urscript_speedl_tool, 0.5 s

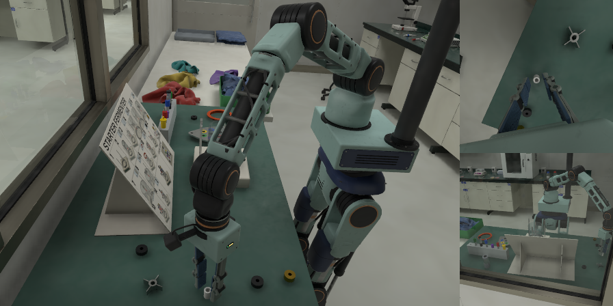R 0 605 481, 0 100 0, -74 0 67, 34. Base. Camera 642, 4 50 87, 100 -8 0

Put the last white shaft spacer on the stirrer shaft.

speedl(in_tool([0.000, 0.002, 0.021, 0.00, 0.00, 0.00]), a=5)
rq_move(193)
set_base([0.000, 0.000, 0.000])
